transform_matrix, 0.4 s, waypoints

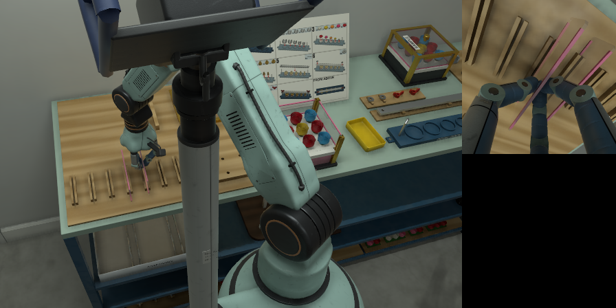R 410 241 77, 0 0 -100, 1 100 0, 0, tips 0 -9 146, 5 4 146, -5 4 146. Base. Camera -389 317 1030, 60 -26 -75, -32 -94 7
matrix: -1.000 0.015 0.000 0.410 0.015 1.000 0.001 0.241 0.000 0.001 -1.000 0.077; gripper: 0.000; thumb: 0.000 -0.009 0.146; index: 0.005 0.004 0.146; middle: -0.005 0.004 0.146
base: 0.000 0.000 0.000

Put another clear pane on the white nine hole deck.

matrix: -0.999 0.050 0.001 0.409 0.050 0.999 0.001 0.228 -0.001 0.001 -1.000 0.135; gripper: 0.019; thumb: 0.000 0.013 0.133; index: -0.015 -0.013 0.128; middle: 0.015 -0.012 0.128
